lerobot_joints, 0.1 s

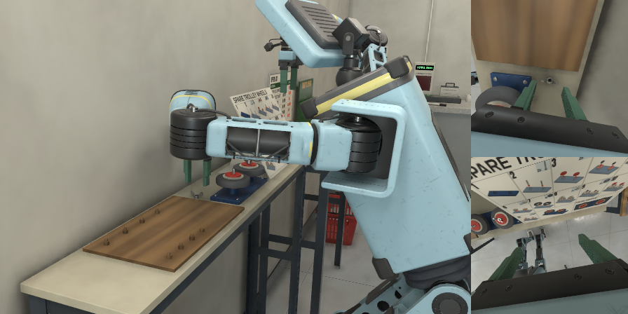R joints 17 129 44 113 -44 96 -135, 365 -300 285, 0 0 -100, 0 -100 0, 110. L joints 122 26 -89 96 -87 92 -26, 512 90 47, 0 0 -100, 99 -11 0, 50. Torso joints 381. Base. Camera -41 1190 421, 36 -90 -24, -93 -38 2
{"right_j1.pos": 17.0, "right_j2.pos": 128.5, "right_j3.pos": 43.7, "right_j4.pos": 113.0, "right_j5.pos": -44.5, "right_j6.pos": 96.4, "right_j7.pos": -135.1, "right_grip.pos": 100, "left_j1.pos": 121.9, "left_j2.pos": 25.9, "left_j3.pos": -88.6, "left_j4.pos": 96.4, "left_j5.pos": -87.2, "left_j6.pos": 92.2, "left_j7.pos": -25.6, "left_grip.pos": 45, "t1.pos": 380.7, "forward.pos": 0.0, "left.pos": 0.0, "turn_left.pos": 0.0}

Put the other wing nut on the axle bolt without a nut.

{"right_j1.pos": 17.0, "right_j2.pos": 128.5, "right_j3.pos": 43.7, "right_j4.pos": 113.0, "right_j5.pos": -44.5, "right_j6.pos": 96.4, "right_j7.pos": -135.1, "right_grip.pos": 100, "left_j1.pos": 120.6, "left_j2.pos": 26.0, "left_j3.pos": -89.3, "left_j4.pos": 96.6, "left_j5.pos": -88.4, "left_j6.pos": 91.1, "left_j7.pos": -25.5, "left_grip.pos": 45, "t1.pos": 380.6, "forward.pos": -0.1, "left.pos": 0.2, "turn_left.pos": 0.0}
